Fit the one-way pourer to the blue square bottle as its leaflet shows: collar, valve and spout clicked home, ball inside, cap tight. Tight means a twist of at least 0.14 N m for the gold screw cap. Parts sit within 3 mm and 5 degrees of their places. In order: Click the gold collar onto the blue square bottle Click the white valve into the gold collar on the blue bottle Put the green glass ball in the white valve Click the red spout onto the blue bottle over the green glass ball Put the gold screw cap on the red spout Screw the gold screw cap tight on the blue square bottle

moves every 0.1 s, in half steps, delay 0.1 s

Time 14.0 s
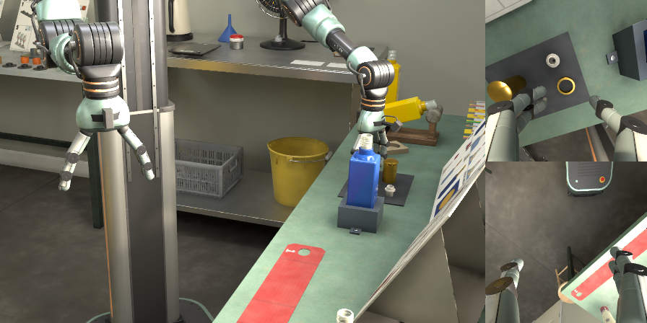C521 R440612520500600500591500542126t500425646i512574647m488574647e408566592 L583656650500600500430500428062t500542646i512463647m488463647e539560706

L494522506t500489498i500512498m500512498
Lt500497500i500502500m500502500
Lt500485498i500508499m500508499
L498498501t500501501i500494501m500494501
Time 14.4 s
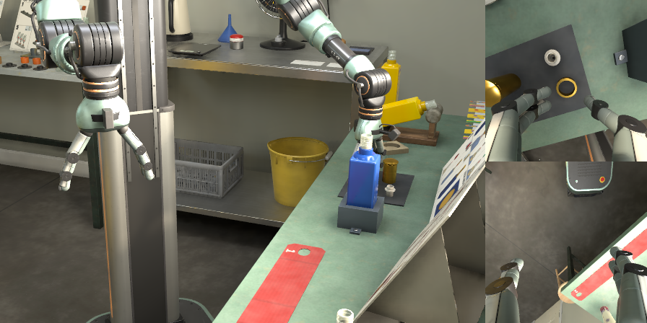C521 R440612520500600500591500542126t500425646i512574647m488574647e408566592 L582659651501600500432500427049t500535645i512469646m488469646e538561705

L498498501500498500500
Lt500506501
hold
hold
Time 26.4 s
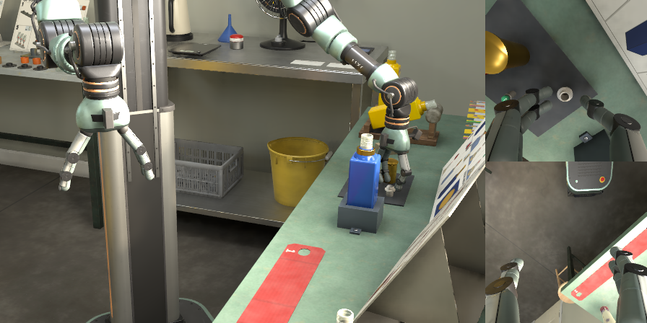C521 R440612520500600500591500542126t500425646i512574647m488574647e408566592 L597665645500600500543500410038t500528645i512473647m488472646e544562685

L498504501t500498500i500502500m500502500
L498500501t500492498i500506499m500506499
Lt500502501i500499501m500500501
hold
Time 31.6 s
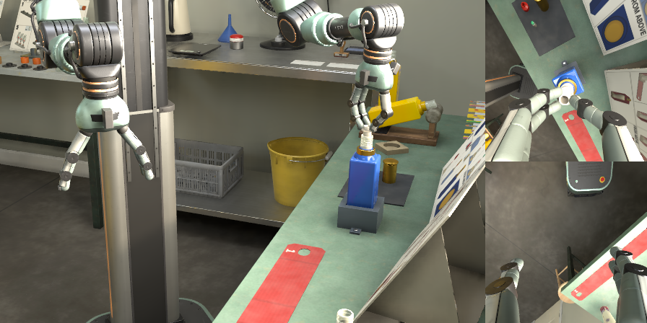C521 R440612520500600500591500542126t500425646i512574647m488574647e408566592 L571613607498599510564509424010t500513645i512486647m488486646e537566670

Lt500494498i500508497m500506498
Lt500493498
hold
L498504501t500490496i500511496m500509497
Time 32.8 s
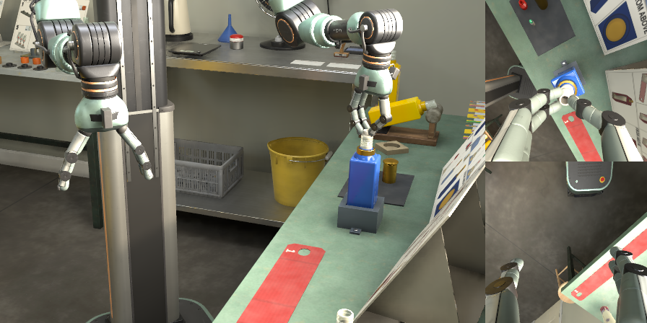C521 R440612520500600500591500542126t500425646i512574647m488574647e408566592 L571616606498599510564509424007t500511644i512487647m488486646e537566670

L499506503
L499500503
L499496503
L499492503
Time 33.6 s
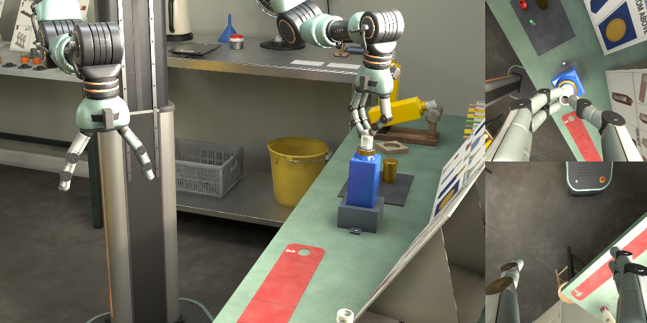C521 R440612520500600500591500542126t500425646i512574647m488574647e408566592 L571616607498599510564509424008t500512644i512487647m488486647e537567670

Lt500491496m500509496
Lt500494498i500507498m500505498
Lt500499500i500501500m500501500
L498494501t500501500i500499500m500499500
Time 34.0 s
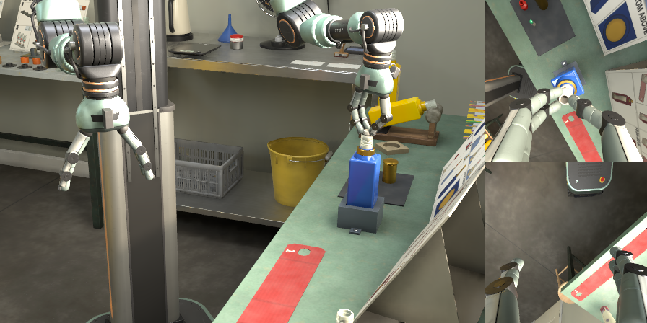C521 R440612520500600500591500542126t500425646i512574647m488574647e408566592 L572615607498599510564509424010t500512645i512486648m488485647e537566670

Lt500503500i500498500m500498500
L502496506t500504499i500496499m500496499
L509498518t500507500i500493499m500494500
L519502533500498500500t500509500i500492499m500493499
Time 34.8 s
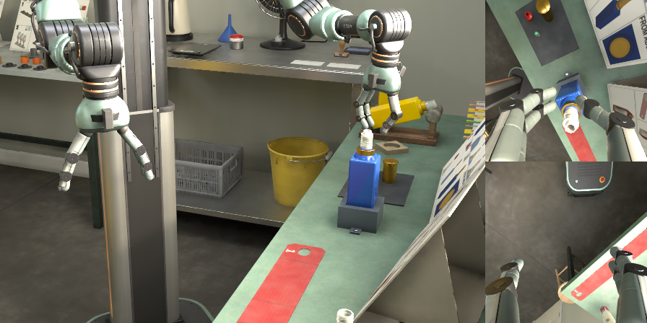C521 R440612520500600500591500543126t500425646i512574647m488574647e408566592 L579619621497599510568509427029t500523645i512477647m488477646e545562686

L509546585494488499500
L505550583494488499500
L505552583496488498500
L506552585496490498500
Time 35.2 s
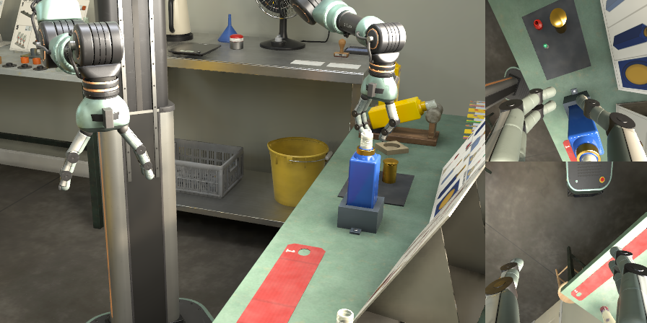C521 R440612520500600500591500542126t500425646i512574647m488574647e408566592 L581630639498600506575506434030t500524646i512477647m488477646e548555704

L505550586494490499500
L502550585494488499500
L503550580496488498500
L502550575496490498500
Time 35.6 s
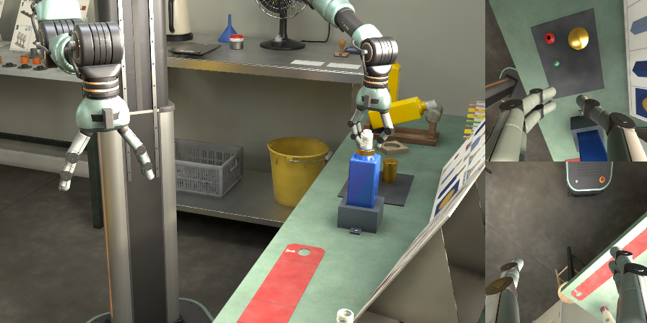C521 R440612520500600500591500542126t500425646i512574647m488574647e408566592 L582642657499600503580503440030t500524646i512477647m488477646e548547717

L501548559496492498500
L500548543498492497500
L499546527499494498500
L499538513500496500500
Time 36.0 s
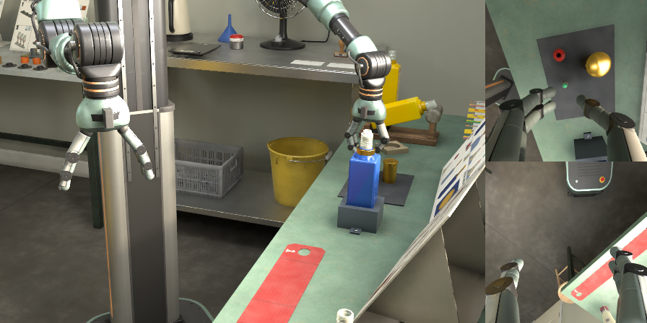C521 R440612520500600500591500542126t500425646i512574647m488574647e408566592 L583654667500600500583501445030t500524646i512477647m488477646e544549719

L498526504
L497516502
hold
hold
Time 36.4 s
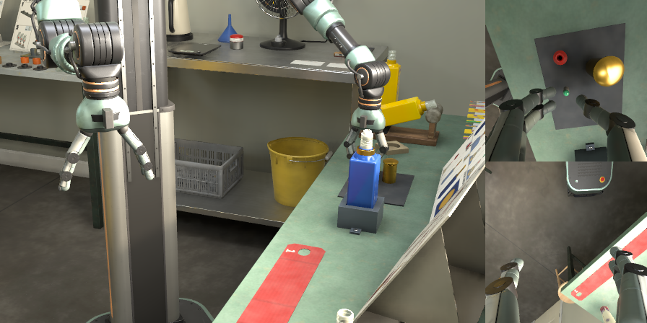C521 R440612520500600500591500542126t500425646i512574647m488574647e408566592 L583658668500600501584501446030t500524646i512477647m488477646e542552716

hold
hold
hold
L498512501t500499500i500501500m500501500
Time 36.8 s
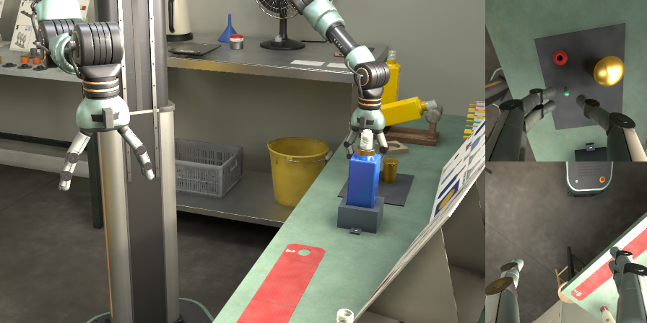C521 R440612520500600500591500542126t500425646i512574647m488574647e408566592 L583658668500600501584501446030t500524646i512477647m488477646e542552716

L500524500t500495499i500504499m500503499
L500530500t500497500i500503500m500503500
L500530500t500496499i500503499m500503499
L497524499t500500501i500501500m500501500
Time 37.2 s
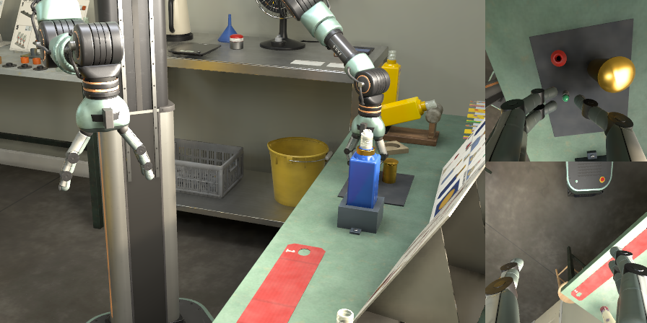C521 R440612520500600500591500542126t500425646i512574647m488574647e408566592 L583665668499600501584501446024t500520645i512480646m488480646e540557712

L497516502t500501500
Lm500500501
hold
hold
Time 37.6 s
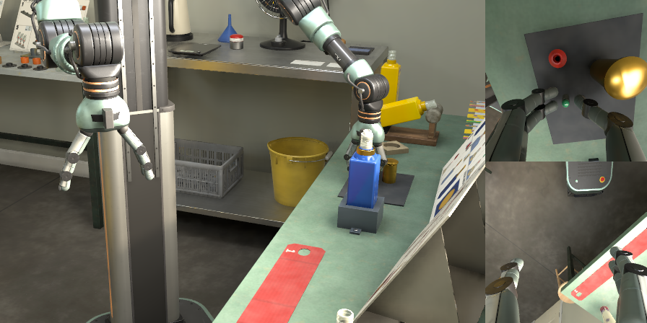C521 R440612520500600500591500542126t500425646i512574647m488574647e408566592 L583667668500600501584501446024t500521645i512480646m488480647e539559710

Lt500496500i500503500m500504500
L497498499i500504500m500505500
Lt500496500m500505500
Lt500496500i500504500m500505500
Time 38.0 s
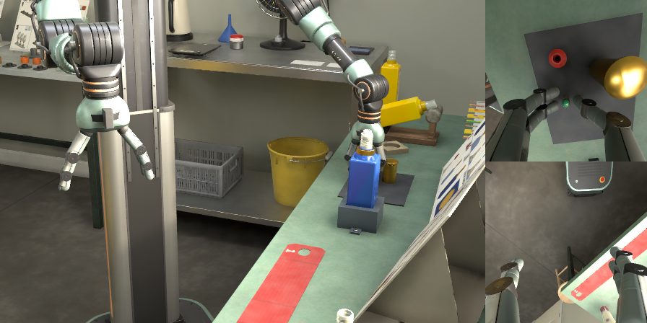C521 R440612520500600500591500542126t500425646i512574647m488574647e408566592 L583667668500600501584501446017t500518645i512483646m488484647e539559710

Lt500496500i500504500m500505500
Lt500496500i500504500m500505500
Lt500496500i500504500
Lt500501500i500499500m500501499
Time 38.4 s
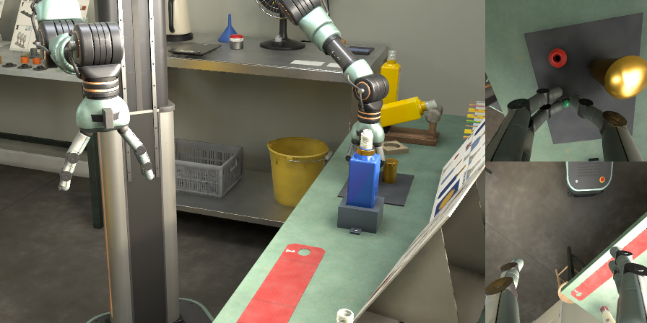C521 R440612520500600500591500542126t500425646i512574647m488574647e408566592 L583667668500600501584501446009t500513645i512487646m488488647e539559710

Lt500498499i500501500m500503499
Li500501499
L498496501t500496499m500503499
L498482501m500503499
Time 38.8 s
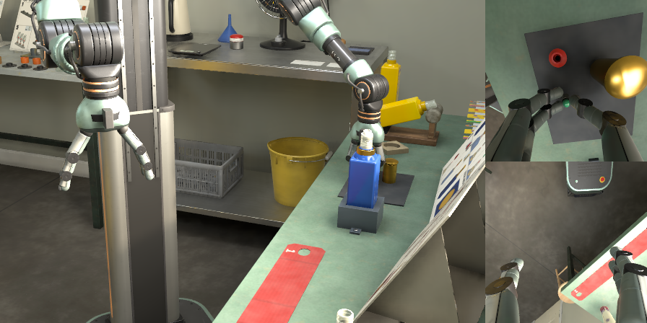C521 R440612520500600500591500542126t500425646i512574647m488574647e408566592 L583667668500600501584501446007t500513645i512488646m488489647e539559710

L498464497500498500500i500501500
L496448483500494500500m500504498
L492436467500490500500i500501500
L487430448500488500500t500497499i500501500m500505498
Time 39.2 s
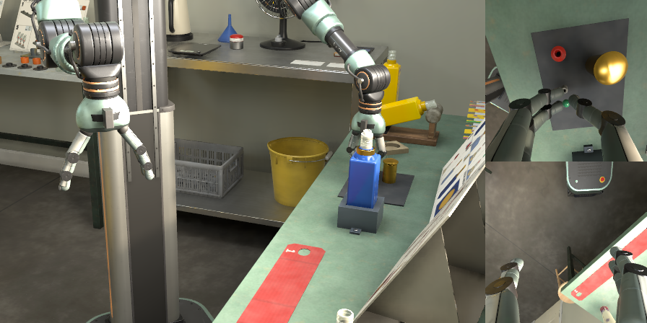C521 R440612520500600500591500542126t500425646i512574647m488574647e408566592 L583657664500600501586501449006t500512645i512489646m488489646e542554715

L483426432500486500500i500501500
L482428426500484500500t500496499i500502500
L483428425500484500500
L484428426500486500500
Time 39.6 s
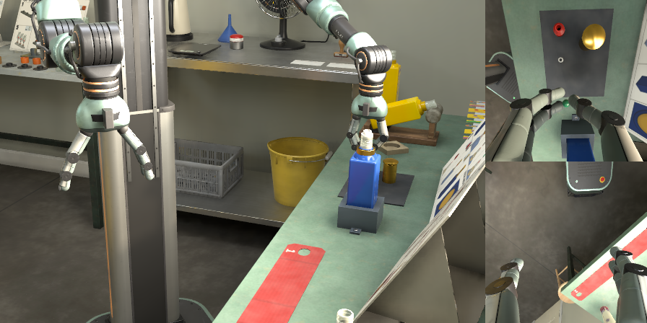C521 R440612520500600500591500542126t500425646i512574647m488574647e408566592 L579641648500600501591500460005t500512645i512490646m488489646e545552713

L484428426498486501500m500506498
L484430429498486501500
L484430429500486500500
L483428425500484500500
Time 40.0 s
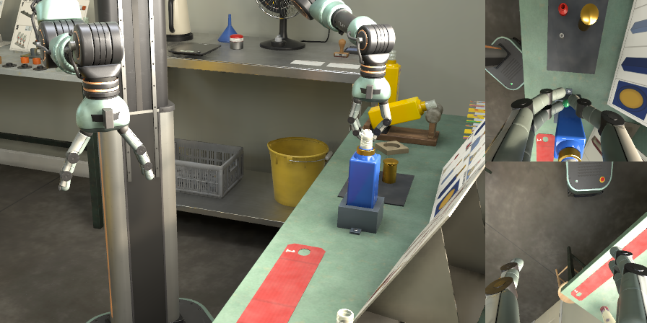C521 R440612520500600500591500542126t500425646i512574647m488574647e408566592 L576625631500600500595500470005t500512645i512491645m488489646e547556704

L482432426500486500500
L483440427500488500500
L484452433500488500500
L485468445500490500500
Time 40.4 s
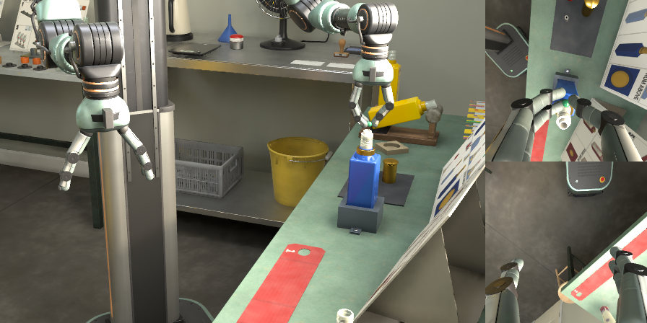C521 R440612520500600500591500542126t500425646i512574647m488574647e408566592 L573613615500600500598500480005t500512645i512491645m488489646e544562689

L487480458500494500500
L490494471
L494504484
L497504495
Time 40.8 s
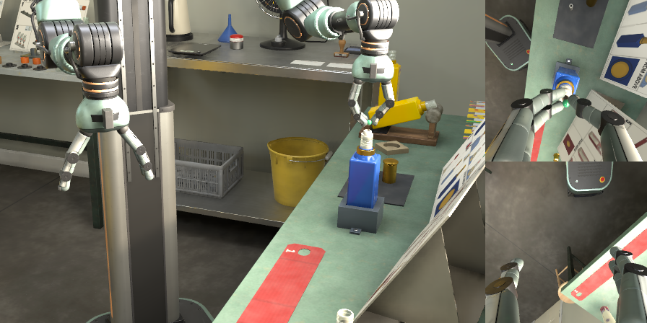C521 R440612520500600500591500543126t500425646i512574647m488574647e408566592 L571611608500600500598501482005t500512645i512491645m488489646e541565680

hold
hold
hold
hold
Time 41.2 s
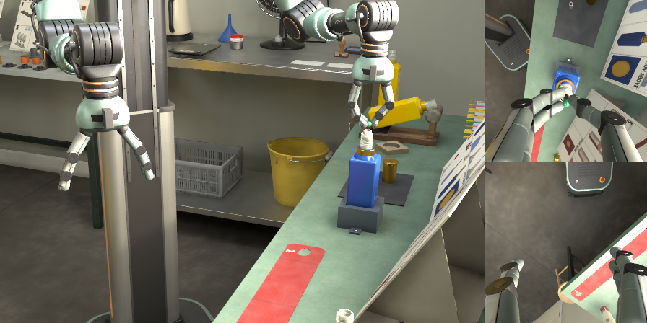C521 R440612520500600500591500542126t500425646i512574647m488574647e408566592 L571612608500600500598500482005t500512645i512491645m488489646e540565680

L497502502
L495506503
L495506503
L497506502
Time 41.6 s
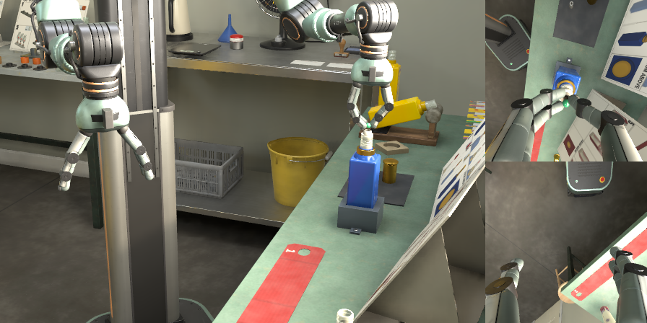C521 R440612520500600500591500542126t500425646i512574647m488574647e408566592 L571613608500600500598500482005t500512645i512491645m488489646e540565680

hold
hold
hold
Lt500498499m500503499
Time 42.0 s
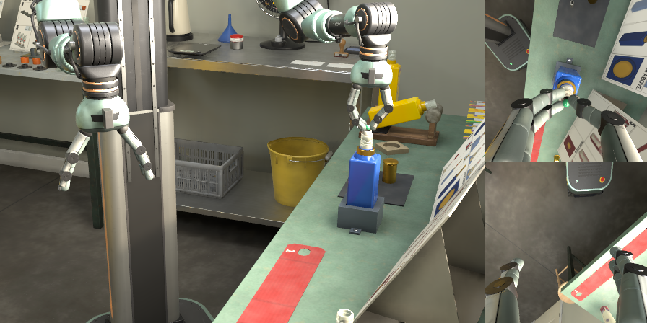C521 R440612520500600500591500542126t500425646i512574647m488574647e408566592 L571614608500600500598500482005t500512645i512491645m488489646e539566680

Lt500501500m500501500
Lt500502500i500498500m500498500
Lt500503500i500497500m500497500
Lt500504500i500495500m500496500
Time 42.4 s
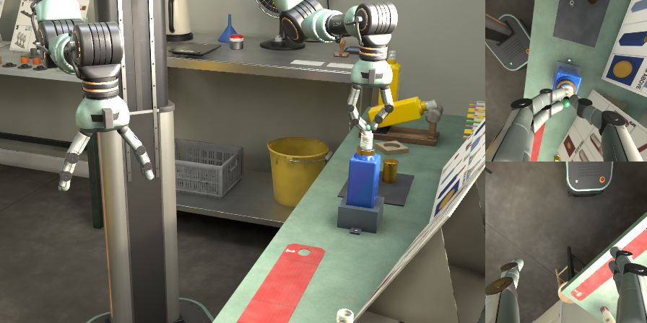C521 R440612520500600500591500542126t500425646i512574647m488574647e408566592 L571614608500600500598500482008t500514645i512490645m488488647e539566680

Lt500507500i500492501m500493500
Li500492501
Lm500495500
hold
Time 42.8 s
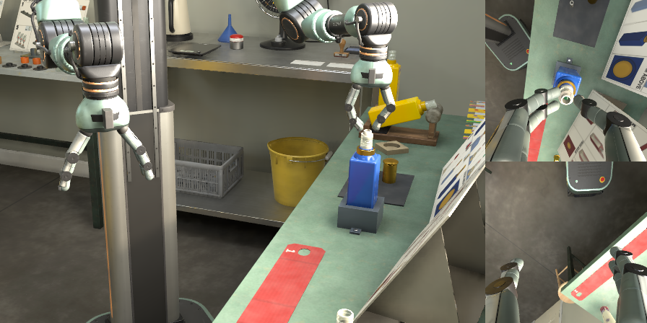C521 R440612520500600500591500542126t500425646i512574647m488574647e408566592 L571614608500600500598500482022t500520645i512482646m488481647e539566680

Li500498500
L501500509
L503504522500498500500
L506510542500494500500
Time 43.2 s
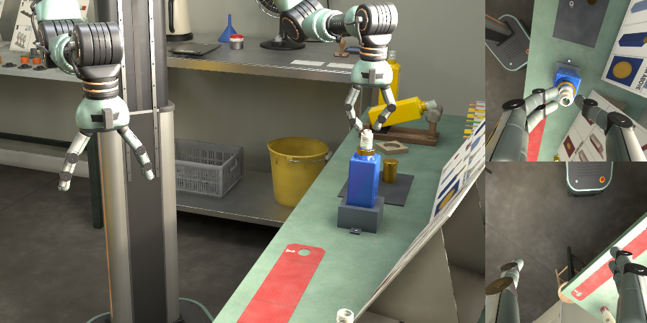C521 R440612520500600500591500542126t500425646i512574647m488574647e408566592 L571614610500600500599500483024t500521645i512480646m488480647e540565682

L510516558500490500500
L515524572500486500500
L517534583500482500500
L520542588500480500500
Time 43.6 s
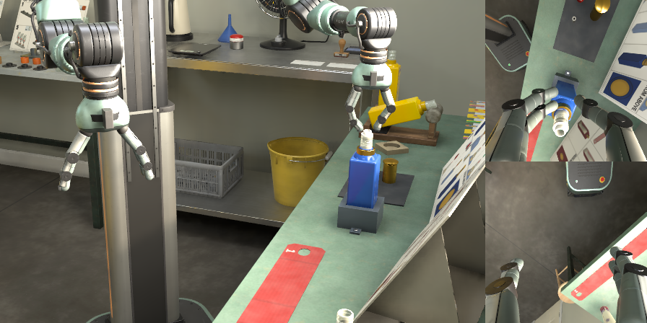C521 R440612520500600500591500543126t500425646i512574647m488574647e408566592 L575620625500600500600500493024t500521645i512480646m488480647e546558698

L520544588500480500500
L519544586500480500500
L517544587500480500500
L517544587500480500500
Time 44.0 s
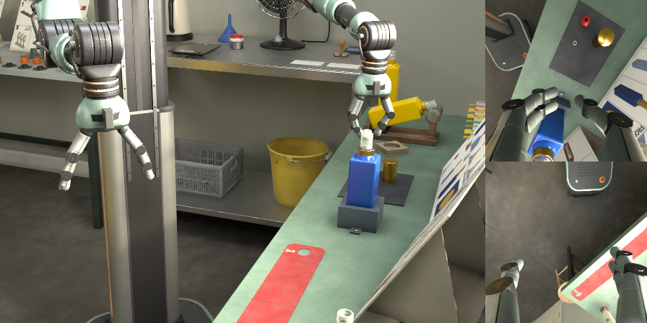C521 R440612520500600500591500542126t500425646i512574647m488574647e408566592 L579630643500600501600500509024t500521645i512480646m488480647e550547713

L517544587500480500500
L517544587500480500500
L518542584499482498500
L518542584499482498500
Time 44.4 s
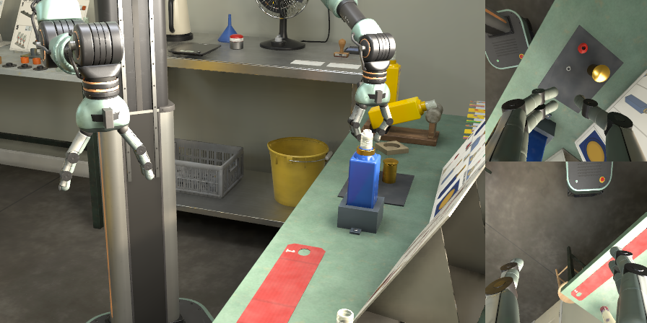C521 R440612520500600500591500542126t500425646i512574647m488574647e408566592 L584641662500600500597500523024t500521645i512480646m488480647e552539721

L518544584500480500500
L514544575500482500500
L510548561500484500500
L506548542500488500500
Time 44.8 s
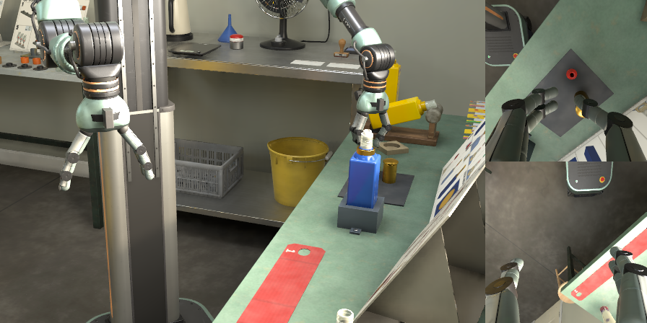C521 R440612520500600500591500542126t500425646i512574647m488574647e408566592 L588651678499600500593501537024t500521645i512480646m488480647e549540724

L503542522500490500500
L501532512
L499524506501498497500
L498512501
